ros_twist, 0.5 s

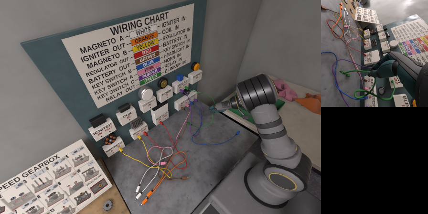R 425 -144 191, 53 2 -85, 49 81 32, 0, tips 13 34 106, 14 45 106, 5 37 61. Base. Camera 125 401 800, 60 -40 -69, -62 -78 -8

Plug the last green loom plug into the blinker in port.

twist: {linear: {x: -0.006, y: -0.016, z: 0.153}, angular: {x: -0.07, y: 0.00, z: 0.02}}
gripper: {position: 0.000}
thumb: {thumb_x: 0.001, thumb_y: 0.016, thumb_z: -0.011}
index: {index_x: 0.004, index_y: -0.014, index_z: -0.011}
middle: {middle_x: 0.000, middle_y: 0.000, middle_z: -0.005}
cmd_vel: {linear: {x: 0.000, y: 0.000}, angular: {z: 0.000}}
